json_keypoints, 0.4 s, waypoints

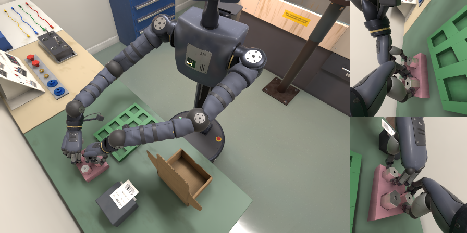R 740 -226 53, 33 -6 -94, 69 69 20, 25, tips 15 27 124, 24 68 125, 6 66 125, -10 41 61, -21 39 55. L 705 -142 55, 38 2 -92, -26 96 -8, 26, tips 15 -25 124, 24 -66 125, 6 -66 125, -10 -40 63, -21 -39 56. Base. Camera 789 327 896, -47 -31 -82, -57 82 1
{"right": {"points": [699.8, -219.1, 166.4, 724.0, -241.5, 48.9, 755.2, -210.3, 58.0], "thumb": [15.4, 26.9, 123.8], "index": [23.7, 67.5, 125.3], "middle": [5.9, 66.4, 125.0], "ring": [-9.9, 40.5, 61.3], "little": [-20.8, 39.1, 55.4]}, "left": {"points": [658.9, -144.7, 165.8, 698.6, -119.6, 53.0, 710.7, -163.8, 56.8], "thumb": [15.1, -25.0, 123.9], "index": [23.8, -66.1, 124.9], "middle": [5.9, -66.0, 125.1], "ring": [-9.9, -40.1, 62.7], "little": [-20.7, -39.2, 56.2]}, "base": [0.0, 0.0, 0.000]}

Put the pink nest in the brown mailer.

{"right": {"points": [697.3, -212.7, 177.3, 726.8, -229.8, 61.2, 747.8, -208.7, 67.5], "thumb": [18.2, 55.6, 112.9], "index": [22.1, 52.2, 120.3], "middle": [5.8, 53.2, 119.1], "ring": [-9.9, 41.4, 57.4], "little": [-21.1, 40.0, 52.4]}, "left": {"points": [660.2, -150.8, 176.7, 701.8, -133.1, 64.5, 710.4, -162.7, 67.3], "thumb": [18.9, -56.6, 112.2], "index": [22.2, -51.4, 120.7], "middle": [5.1, -50.7, 119.0], "ring": [-9.9, -40.0, 58.7], "little": [-20.6, -39.4, 53.4]}, "base": [0.0, 0.0, -0.001]}
